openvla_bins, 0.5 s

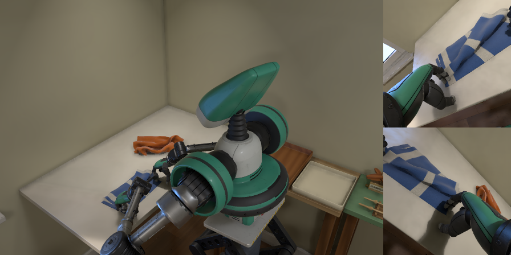R -142 255 1629, 3 87 49, -88 -22 43, 43, tips 15 18 125, 23 76 126, 6 76 126, -10 40 66, -22 40 59. L -265 361 1453, 3 87 50, 83 25 -49, 41, tips 15 -19 124, 24 -75 125, 6 -75 125, -10 -40 66, -21 -39 60. Base. Camera 1072, 0 -86 -51

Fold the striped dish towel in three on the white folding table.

156 136 114 127 134 131 112 128 128 128 129 128 127 128 128 128 128 128 128 128 128 128 145 133 120 128 134 133 108 128 128 128 128 127 127 128 128 129 128 128 128 128 128 128 128 128 128
